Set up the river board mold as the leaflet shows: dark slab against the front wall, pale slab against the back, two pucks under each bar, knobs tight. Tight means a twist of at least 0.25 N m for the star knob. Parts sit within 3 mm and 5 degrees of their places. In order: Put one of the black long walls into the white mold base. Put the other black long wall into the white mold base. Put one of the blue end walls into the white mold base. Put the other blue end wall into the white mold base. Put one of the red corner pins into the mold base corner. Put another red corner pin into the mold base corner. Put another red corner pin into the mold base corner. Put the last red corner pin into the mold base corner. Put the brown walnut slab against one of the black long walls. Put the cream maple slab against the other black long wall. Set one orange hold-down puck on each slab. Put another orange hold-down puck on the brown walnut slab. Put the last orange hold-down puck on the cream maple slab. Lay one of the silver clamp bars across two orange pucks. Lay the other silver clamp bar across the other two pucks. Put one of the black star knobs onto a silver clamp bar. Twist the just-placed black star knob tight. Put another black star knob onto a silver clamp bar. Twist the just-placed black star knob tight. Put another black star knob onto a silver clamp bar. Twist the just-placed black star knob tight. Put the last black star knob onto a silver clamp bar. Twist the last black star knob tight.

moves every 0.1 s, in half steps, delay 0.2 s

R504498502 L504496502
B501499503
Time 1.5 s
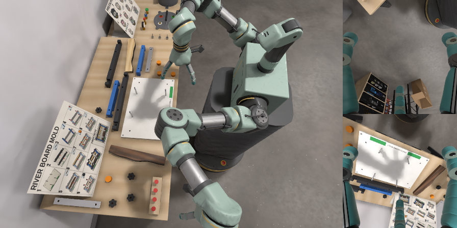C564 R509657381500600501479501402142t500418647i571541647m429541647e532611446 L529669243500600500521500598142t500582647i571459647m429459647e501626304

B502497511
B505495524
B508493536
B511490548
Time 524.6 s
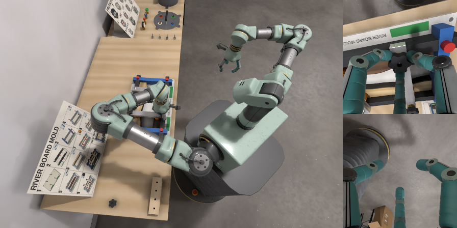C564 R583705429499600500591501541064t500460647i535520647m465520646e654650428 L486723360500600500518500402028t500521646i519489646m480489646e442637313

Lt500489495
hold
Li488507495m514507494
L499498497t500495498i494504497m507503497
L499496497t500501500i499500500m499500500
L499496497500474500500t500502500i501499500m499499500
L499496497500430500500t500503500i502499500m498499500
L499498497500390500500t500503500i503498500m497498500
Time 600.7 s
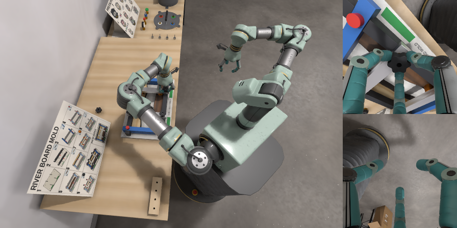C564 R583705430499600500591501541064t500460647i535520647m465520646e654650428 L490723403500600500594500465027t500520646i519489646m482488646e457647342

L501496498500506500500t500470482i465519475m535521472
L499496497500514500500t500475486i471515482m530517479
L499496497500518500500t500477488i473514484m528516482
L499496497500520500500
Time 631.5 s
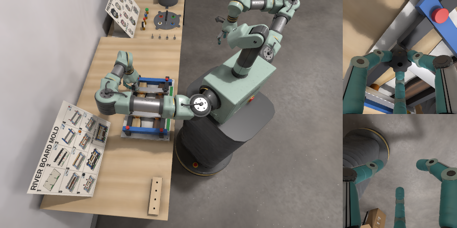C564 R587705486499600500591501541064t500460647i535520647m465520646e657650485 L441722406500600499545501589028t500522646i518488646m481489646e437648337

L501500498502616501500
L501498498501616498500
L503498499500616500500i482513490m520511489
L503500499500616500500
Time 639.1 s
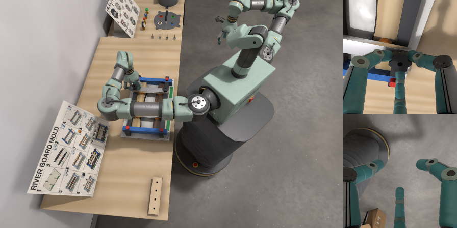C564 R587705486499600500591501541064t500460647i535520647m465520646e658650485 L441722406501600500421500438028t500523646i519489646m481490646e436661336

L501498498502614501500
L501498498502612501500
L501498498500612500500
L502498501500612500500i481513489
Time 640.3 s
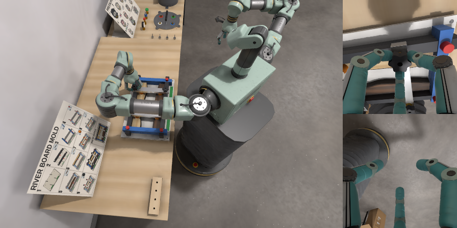C564 R587705486499600500591501541064t500460647i535520647m465520646e658650485 L441722406500600499479501598028t500522646i519489646m481489646e436653337

L503498499501614498500
L503498499500614500500
L503498499502614501500
L503498499500612500500
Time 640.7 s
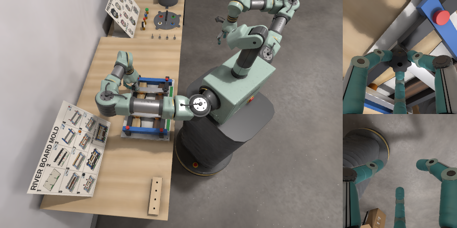C564 R587705486499600500591501541064t500460647i535520647m465520646e658650485 L441722406500600500542501591028t500522646i519489646m481489646e437651337

L503498499501612498500
L503498499500612500500
L503500499500612500500
L503500499500614500500
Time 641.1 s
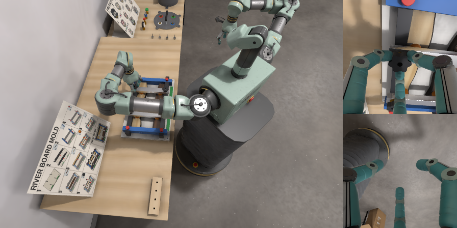C564 R587705486499600500591501541064t500460647i535520647m465520646e658650485 L441722406500600500588500548028t500522646i519489646m481489646e437649337

L503500499500614500500
L503498499500614500500
L503498499500612500500
L503498499500612500500
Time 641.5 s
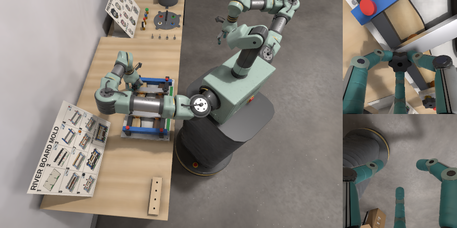C564 R587705486499600500591501541064t500460647i535520647m465520646e658650485 L441722406500600500599500485028t500522646i519489646m481489646e437647338

L503500499500606500500
L503500499500578500500
hold
hold
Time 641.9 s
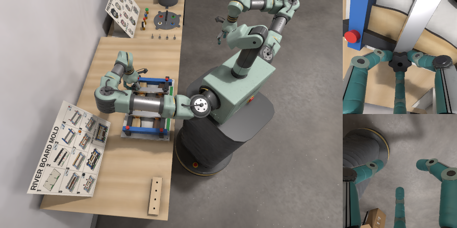C564 R587705486499600500591501541064t500460647i535520647m465520646e658650485 L441722406500600501576501435028t500522646i519489646m481490646e438645338

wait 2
L501496498500500500500t500488495i486510492m516508492
L501496498500492500500t500496499i495504498m506503498
L501496498500454500500t500501500i501500500m499500500
L501496498500410500500t500502500i502499500m498499500
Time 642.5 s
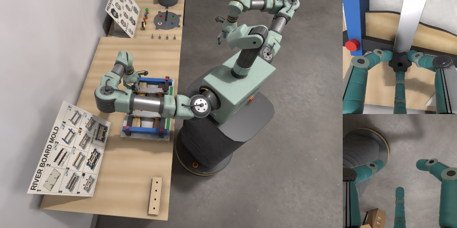C564 R587705486499600500591501541064t500460647i535520647m465520646e658650485 L441722406500600501563501422028t500522646i518489646m481490646e438645338

L501496498500376500500t500503500i502498500m497499500
L501496498500364500500t500503500i503497500m497499500
L501498498500360500500t500508500i508495500m492496500
L501498498500360500500t500508499i508495499m493496499
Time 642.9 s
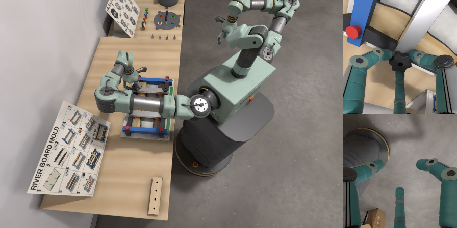C564 R587705486499600500591501541064t500460647i535520647m465520646e658650485 L441722406500600500587500451035t500526647i521488647m478488647e437646338

L501498498500358500500t500504500i505497500m495497499
L500496500502358501500m499499500
L501496498502358501500
L501498498500360500500i499501500
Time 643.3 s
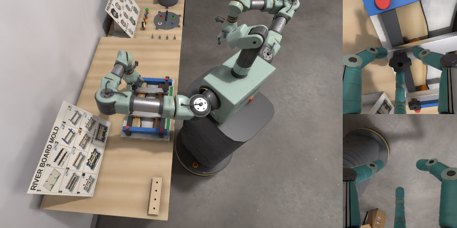C564 R587705486499600500591501541064t500460647i535520647m465520646e658650485 L441722407500600500598500519050t500534646i528483646m471484647e437649338

L502498496500360500500
L501498498500360500500e498514504
L501498498500358500500
L501500498500358500500
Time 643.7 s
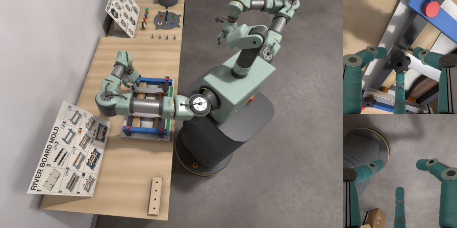C564 R587705486499600500591501541064t500460647i535520647m465520646e658650485 L441722407500600500545500589051t500533647i529483647m471484647e436652337

L503500499500358500500
L503500499500358500500
L503498499500360500500
L501498498500360500500
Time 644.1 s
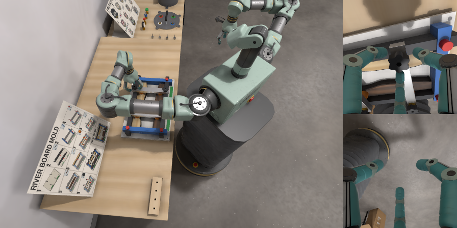C564 R587705486499600500591501541064t500460647i535520647m465520646e658650485 L440722407500600499476500597050t500533647i528484646m471484647e436655337

L502498496500360500500
L501498498500358500500
L502498496500358500500
L501498498500358500500
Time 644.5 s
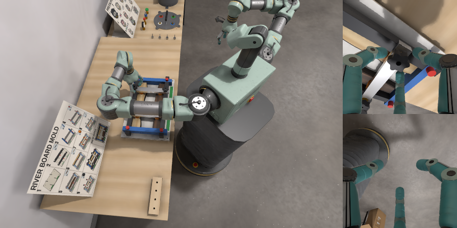C564 R587705486499600500591501541064t500460647i535520647m465520646e658650485 L440722407500600500409500542050t500533647i528484646m471484647e436659336

L502498496500360500500e500516504
L502498496500360500500
L502496496500360500500
L502496496500366500500
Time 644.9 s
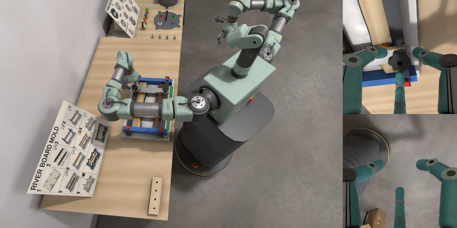C564 R587705486499600500591501541064t500460647i535520647m465520646e658650485 L441722407501600500407501463050t500533647i528484646m471484647e436662336

L501496498500404500500
L501498498500448500500
L501498498500482500500
hold
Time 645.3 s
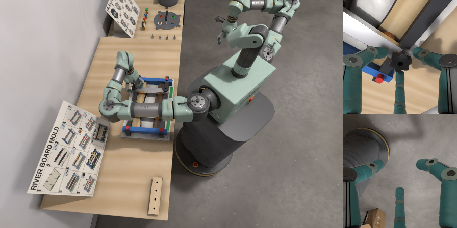C564 R587705486499600500591501541064t500460647i535520647m465520646e658650485 L441722406500600500452500412050t500533647i528484646m471484647e436665336

hold
hold
L501498498t500495500i496502500m505502500
hold
Lt500495500i496502500m505503500
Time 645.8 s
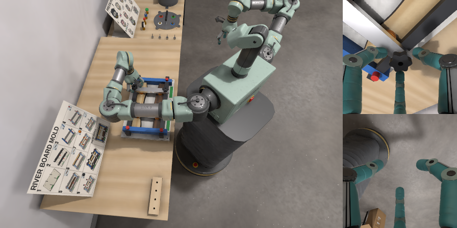C564 R587705486499600500591501541064t500460647i535520647m465520646e658650485 L441722406501600500465500406050t500533647i528484646m471484647e436666336

Lt500495500i496502500m505503500
Lt500495500i496502500m505503500
Lt500495500i496502500m505503500
Lt500499500i496503500m505503500
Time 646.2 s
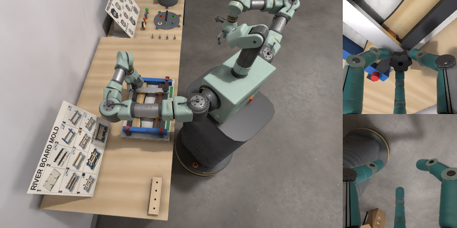C564 R587705486499600500591501541064t500460647i535520647m465520646e658650485 L441722406501600500465500406040t500528647i524486646m476486647e436666336

Li496503500m501501499
Li499501500m500500499
Lt500492497i493504497m509505496
Lt500486495i487507494m516509493
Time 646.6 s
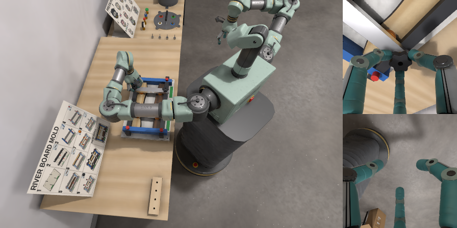C564 R587705486499600500591501541064t500460647i535520647m465520646e658650485 L441722406501600500465500406032t500525647i520489647m479488647e436666336

Lt500486495i486508493m517510493
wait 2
L501498498500506500500m515509492
L501498498500536500500
L501498498500570500500
L501498498500598500500
L501498498500610500500
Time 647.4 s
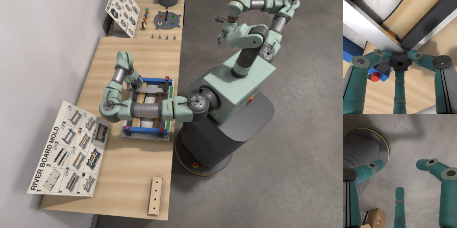C564 R587705486499600500591501541064t500460647i535520647m465520646e658650485 L441722406501600500461500408029t500523647i519489646m481489647e436666336

L501498498500612500500
L501498498500612500500
L501498498500612500500
L501498498500614500500
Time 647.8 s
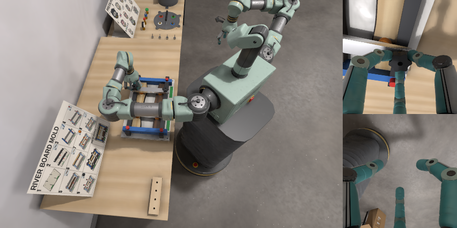C564 R587705486499600500591501541064t500460647i535520647m465520646e658650485 L441722406501600500421500438028t500523647i519489646m481489647e436663336

L501498498500614500500
L500500500500614500500
L500498500500612500500
L500498500500612500500i486508493m514510493
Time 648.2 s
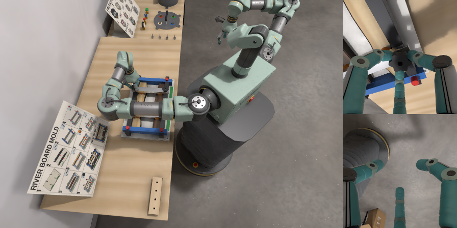C564 R587705486499600500591501541064t500460647i535520647m465520646e658650485 L441722406500600499400500506028t500523647i519489646m482489647e436660336

L500498500500612500500t500486494i484509491m516512491
L502498501500612500500t500485493i482511490m518513490
L502498501502614501500t500483492i480512488m520514488
L503498499502614501500
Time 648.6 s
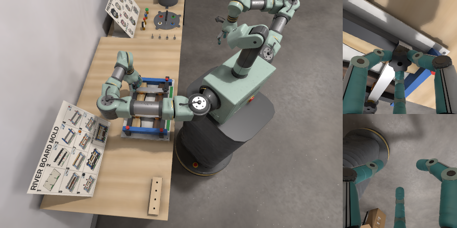C564 R587705486499600500591501541064t500460647i535520647m465520646e658650485 L441722406500600499424501565028t500523647i519488646m482489647e436657336

L503498499501614498500t500484493
L503498499500612500500m520514489
L502498501500612500500
L502498501500612500500
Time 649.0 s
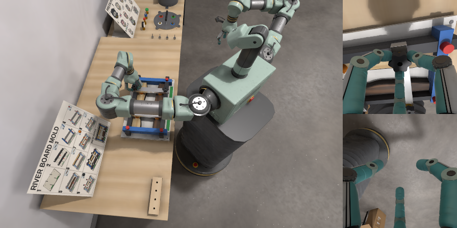C564 R587705486499600500591501541064t500460647i535520647m465520646e658650485 L441722406500600500478500598028t500522646i519488646m482489647e436655336

L502498501500614500500
L502498501500614500500
L503496499500614500500
L503498499500612500500
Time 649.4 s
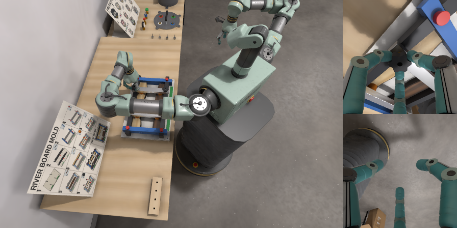C564 R587705486499600500591501541064t500460647i535520647m465520646e658650485 L441722406500600499541501591028t500522646i518488646m481489647e436652337

L503498499503612499500
L503498499501612498500
L503498499501612498500
L503498499500614500500
